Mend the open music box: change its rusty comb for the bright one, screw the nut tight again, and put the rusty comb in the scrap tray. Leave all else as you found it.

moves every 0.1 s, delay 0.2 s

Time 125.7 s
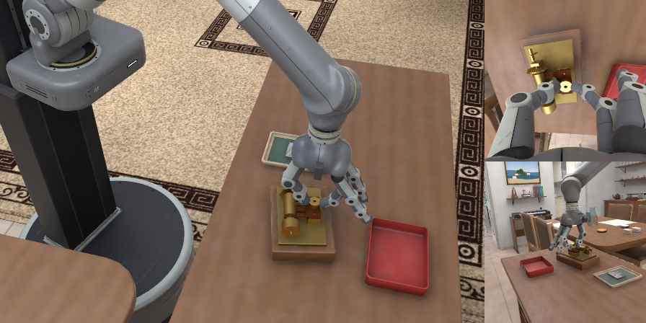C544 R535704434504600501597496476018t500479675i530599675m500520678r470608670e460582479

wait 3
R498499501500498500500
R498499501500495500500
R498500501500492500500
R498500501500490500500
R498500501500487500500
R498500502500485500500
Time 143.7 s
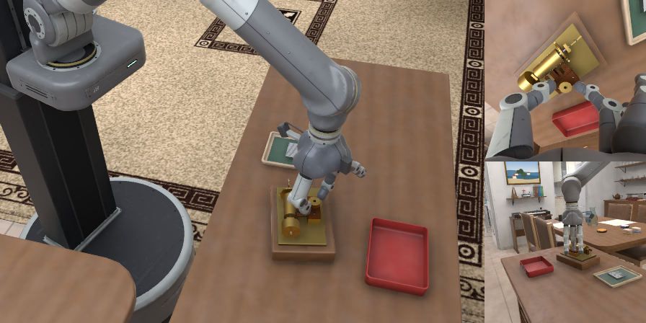C544 R535704433502600504581496559034t500470676i530624657m500528678r470623658e456583472

R499500502500534499500
R499500501500534499500
R498500502500534500500
R499501502500534500500
R499501501500534500500
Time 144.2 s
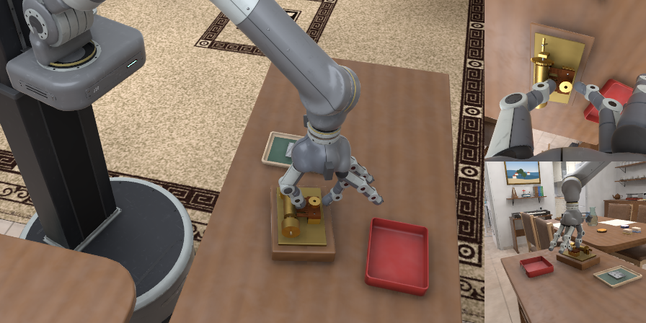C544 R535704434504600502600496503034t500470676i530624657m500528678r470624657e459582477

R499500501500534500500
R499500501500534500500
R499500501500534500500
R498500501500534500500
R498500501500534500500
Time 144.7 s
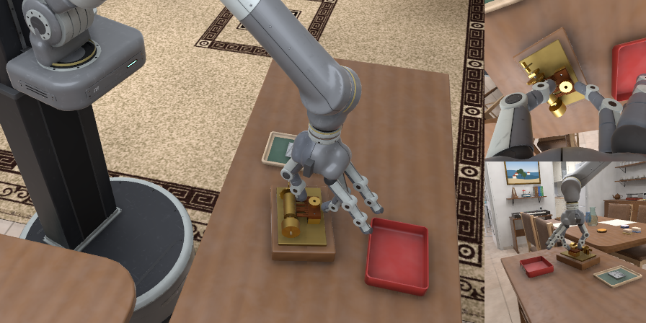C544 R535704435504600499576496435034t500470676i530624657m500528678r470624657e462582483

R499500502500534500500e514513509
R499500501499534500500
R499500501499533500500
R498500501500529500500
R499501501500524500500
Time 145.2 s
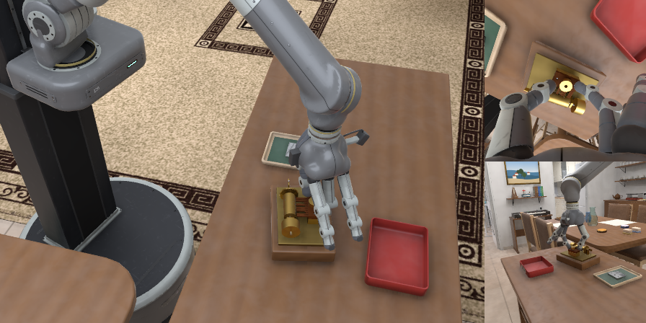C544 R536704436502600496525496403034t500470676i530624657m500528678r470624657e465583488

R499501501500518500500
R500500501500512500500
R499500500500506500500
hold
hold
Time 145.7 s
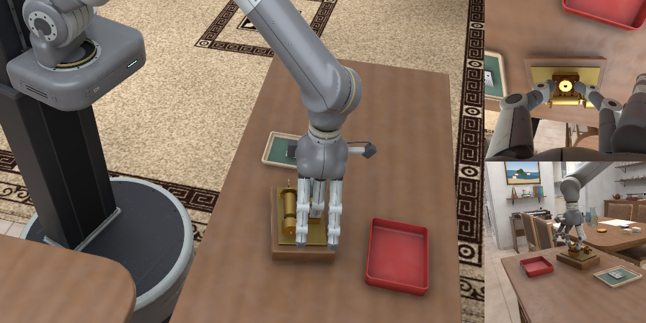C544 R537704436501600496489496401034t500470676i530624657m500528678r470624657e468584491

hold
Rt500505500m500495500
hold
Rm500495500
Rt500505500m500494500
R499500501t500505500m500495500
